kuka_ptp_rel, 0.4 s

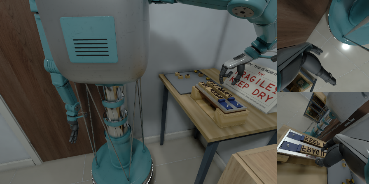R joints 101 132 -126 82 116 -86 -138, -8 -571 938, -1 0 -100, 15 99 0, 20, tips 16 23 124, 15 71 125, 6 44 74. L joints -9 4 -9 23 -6 -31 28, -74 279 542, -82 -3 -57, -54 -29 79, 96, tips 15 12 123, 21 -106 124, 4 -106 125. Torso joints 418. Base. Camera -648 -204 1268, 85 8 -52, 8 -100 -3

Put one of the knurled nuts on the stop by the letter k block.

R: PTP_REL {A1 3.11, A2 -0.55, A3 0.39, A4 0.42, A5 4.13, A6 6.04, A7 14.15}
R: GRIP(20.0)
L: PTP_REL {A1 0.03, A2 0.00, A3 0.00, A4 -0.05, A5 0.01, A6 0.03, A7 -0.01}
